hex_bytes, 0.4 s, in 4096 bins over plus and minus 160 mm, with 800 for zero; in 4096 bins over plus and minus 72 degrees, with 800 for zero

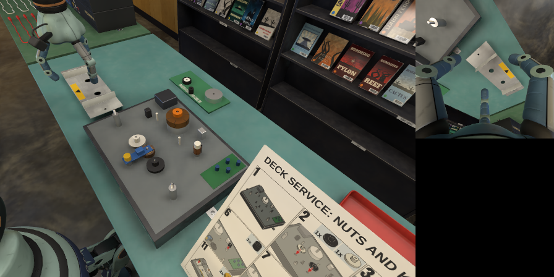R -318 337 517, 0 100 0, -84 -1 54, 96, tips 0 -55 147, 48 28 147, -49 28 147. Base. Camera 1295, 5 75 66, 100 -6 0

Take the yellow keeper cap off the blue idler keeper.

8B26037F87FC8049D673680086B8007B67D88008597CD800800800800
